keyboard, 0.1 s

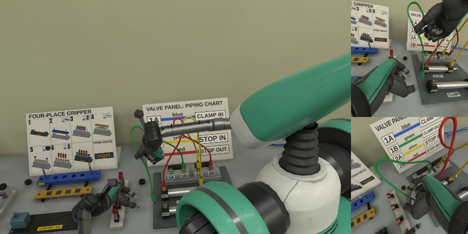R -173 613 870, -66 73 17, 60 39 69, 0, tips 19 36 107, 22 52 108, 7 45 62, -10 43 56, -22 42 51. L -190 711 747, 67 71 21, 26 4 -97, 13, tips 15 -27 125, 15 -67 126, 6 -43 74, -10 -40 66, -22 -39 60. Base. Camera 1673, -3 45 89, 100 6 0

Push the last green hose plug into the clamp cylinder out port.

R> a2 r5 s9 i3 q2 j1 L> a5 f2 w4 e2 j1 x1
